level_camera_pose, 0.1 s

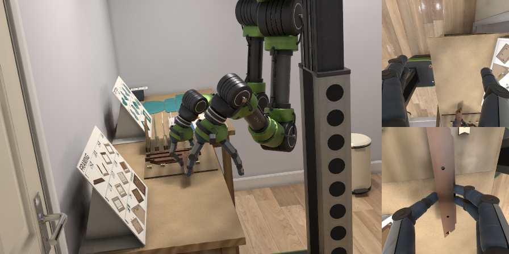R -84 640 1736, 7 100 1, 100 -7 7, 24, tips 0 -20 145, 12 21 146, -12 21 146. L 13 505 1275, -2 100 -2, -100 -2 8, 126, tips 0 75 145, 12 -74 147, -12 -74 147. Base. Camera 1502, -3 28 96, 99 11 0
R479660684507600501600493507024t500500500i500500500m500500500 L503626569498600498400498508126t500500500i500500500m500500500 B500500500

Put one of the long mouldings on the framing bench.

R473660671507600501600493507009t500510497i500490497m500490497
